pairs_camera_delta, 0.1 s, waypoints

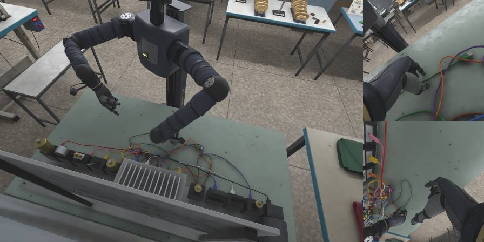R -329 -62 890, 83 56 9, -36 40 84, 71, tips 15 -12 123, 15 104 124, 6 43 74, -10 41 66, -22 40 59. L -33 104 951, 11 61 78, -33 77 -55, 10, tips 16 -29 124, 15 -64 125, 6 -44 74, -10 -40 66, -21 -39 60. Base. Camera 862, 5 -57 -82

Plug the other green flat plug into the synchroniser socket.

R: position x=+0 y=+0 z=+0 rotation rx=-0.4 ry=-0.7 rz=-0.2 grip=+1 thumb thumb_x=+0 thumb_y=+0 thumb_z=+0 index index_x=+0 index_y=+1 index_z=+0 middle middle_x=+0 middle_y=+0 middle_z=+0 ring ring_x=+0 ring_y=+0 ring_z=+0 little little_x=+0 little_y=+0 little_z=+0 | L: position x=+1 y=+4 z=+5 grip=+1 thumb thumb_x=+0 thumb_y=+0 thumb_z=+0 index index_x=+0 index_y=+0 index_z=+0 middle middle_x=+1 middle_y=+0 middle_z=+0 ring ring_x=+0 ring_y=+0 ring_z=+0 little little_x=+0 little_y=+0 little_z=+0 | base forward=+0 left=+0 turn_left=+0.0
